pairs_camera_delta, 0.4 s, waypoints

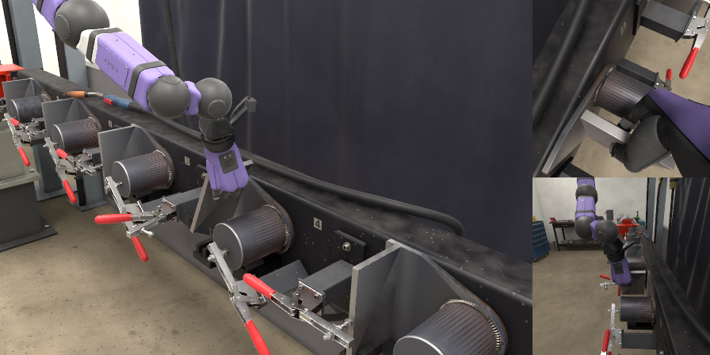R -83 10 1115, -23 28 93, 45 88 -16, 7, tips 13 36 122, 21 57 122, 10 59 125, -12 59 121, -27 73 108. Base. Camera 1436, 0 -93 -38

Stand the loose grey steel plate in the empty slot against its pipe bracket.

position x=-2 y=+22 z=+21 rotation rx=-0.5 ry=-1.3 rz=-1.4 grip=-7 thumb thumb_x=+7 thumb_y=+38 thumb_z=-23 index index_x=-1 index_y=-20 index_z=-8 middle middle_x=-5 middle_y=-18 middle_z=-9 ring ring_x=+1 ring_y=-9 ring_z=-3 little little_x=+0 little_y=+0 little_z=+0 | base forward=+0 left=+0 turn_left=+0.0
